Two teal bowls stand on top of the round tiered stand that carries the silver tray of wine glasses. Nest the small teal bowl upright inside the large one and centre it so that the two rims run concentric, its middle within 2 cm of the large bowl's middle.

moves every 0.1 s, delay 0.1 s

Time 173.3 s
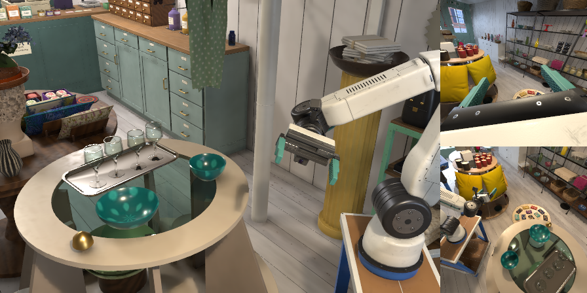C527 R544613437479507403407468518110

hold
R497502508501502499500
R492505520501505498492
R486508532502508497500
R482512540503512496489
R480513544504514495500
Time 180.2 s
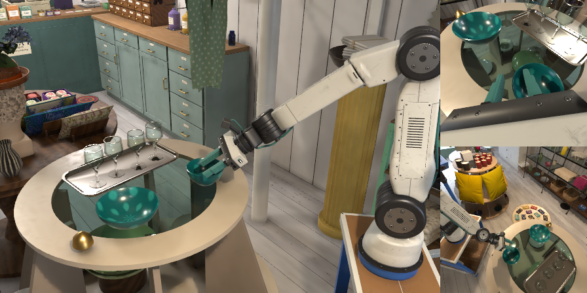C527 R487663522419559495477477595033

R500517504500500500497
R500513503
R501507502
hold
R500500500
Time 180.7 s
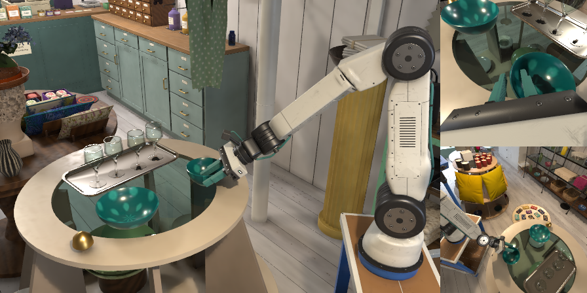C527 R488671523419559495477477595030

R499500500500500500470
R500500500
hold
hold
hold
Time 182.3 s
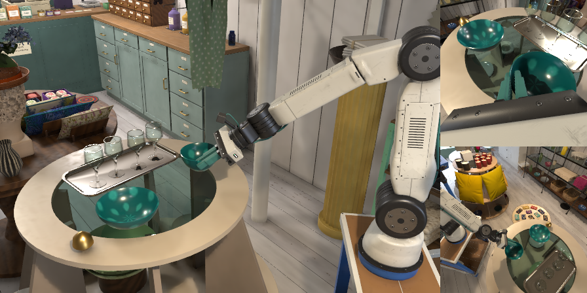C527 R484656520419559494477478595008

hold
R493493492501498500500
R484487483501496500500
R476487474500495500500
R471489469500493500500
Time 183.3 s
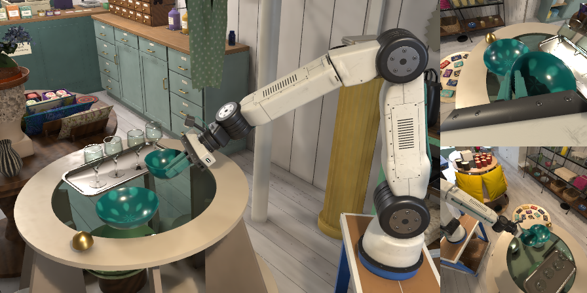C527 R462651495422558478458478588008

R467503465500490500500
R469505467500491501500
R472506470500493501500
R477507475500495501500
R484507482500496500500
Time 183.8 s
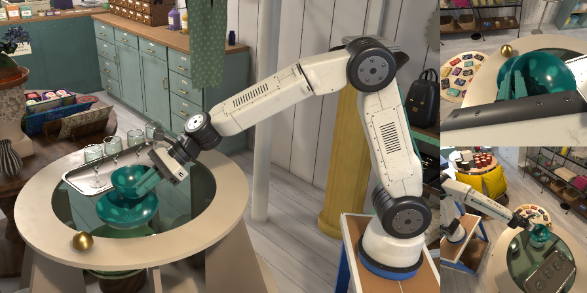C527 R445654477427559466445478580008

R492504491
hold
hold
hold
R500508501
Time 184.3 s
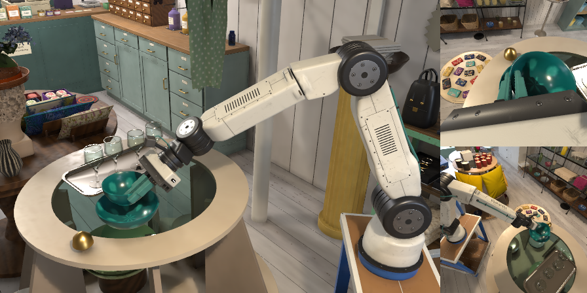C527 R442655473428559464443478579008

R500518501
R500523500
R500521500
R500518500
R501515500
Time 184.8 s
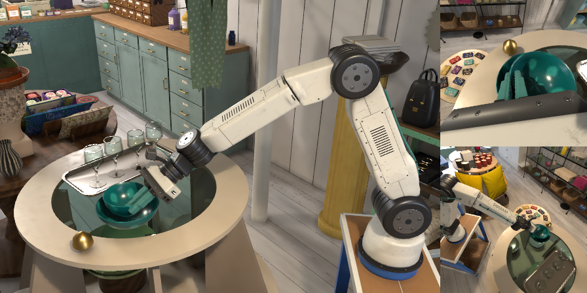C527 R441665473428559464443478579008

R501511500
R500507500
hold
hold
R500500500500500500514
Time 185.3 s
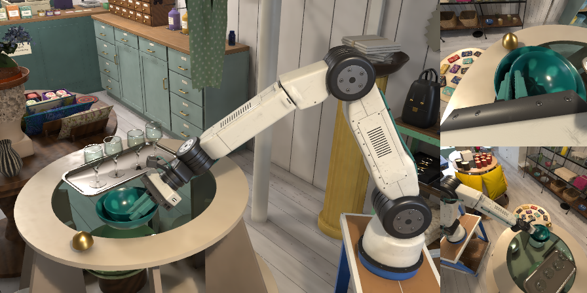C527 R441670473427558464443478579008

R500500500500500500505
hold
hold
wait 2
R501499500
R504492500
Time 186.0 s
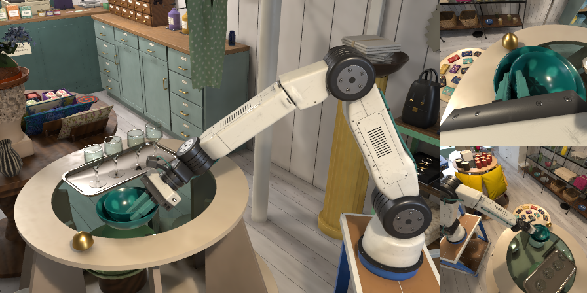C527 R441670473427558464443478579013

R507484500
R511474501
R515469502500500500540
R520466505
R523467508500500500540
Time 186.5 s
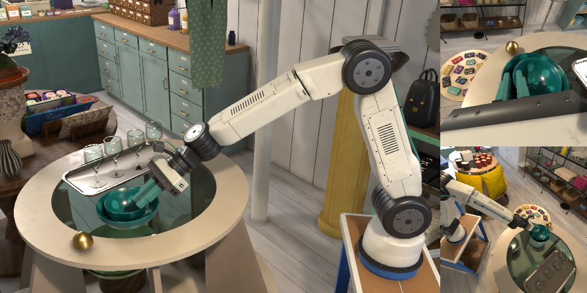C527 R447657474427558464443478579013

R526469511500500500540
R527474512500500500538
R523480512
R518486510
R510493506
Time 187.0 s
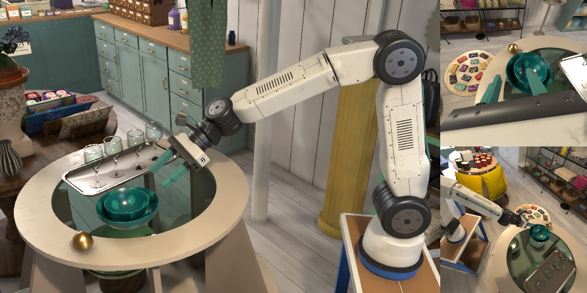C527 R461643480427558464443478579053

hold
hold
hold
hold
hold
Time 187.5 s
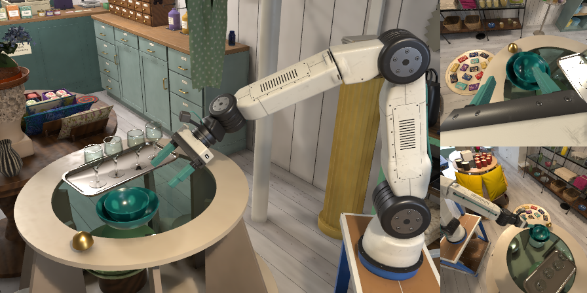C527 R462642481427558464443478579080

hold
hold
hold
hold
hold
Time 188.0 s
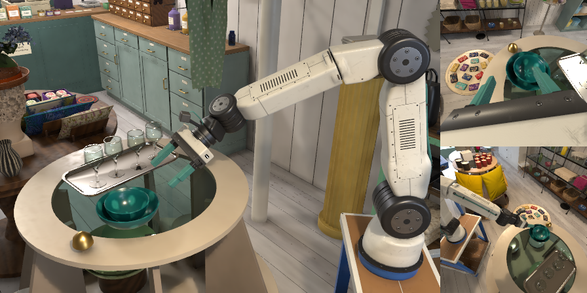C527 R462642481427558464443478579080

done
